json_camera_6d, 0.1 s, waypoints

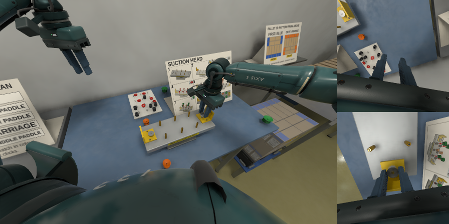R 165 3 523, 0 69 72, -46 -64 62, 25. L -293 -144 385, 0 70 72, -98 -16 15, 28. Base. Head 15 46. Camera 1340, 0 -69 -72
{"right": {"position": [0.165, 0.003, 0.523], "rotation": [-0.886, 0.334, -0.322, -0.464, -0.637, 0.615], "gripper": 0.025}, "left": {"position": [-0.293, -0.144, 0.385], "rotation": [-0.222, 0.698, -0.681, -0.975, -0.159, 0.155], "gripper": 0.028}, "base": [0.000, 0.000, 0.000], "head": [0.262, 0.803]}

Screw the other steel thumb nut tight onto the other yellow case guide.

{"right": {"position": [0.165, 0.010, 0.531], "rotation": [-0.886, 0.334, -0.321, -0.463, -0.637, 0.616], "gripper": 0.000}, "left": {"position": [-0.292, -0.144, 0.385], "rotation": [-0.226, 0.698, -0.679, -0.974, -0.164, 0.155], "gripper": 0.028}, "base": [0.000, 0.001, -0.001], "head": [0.271, 0.801]}
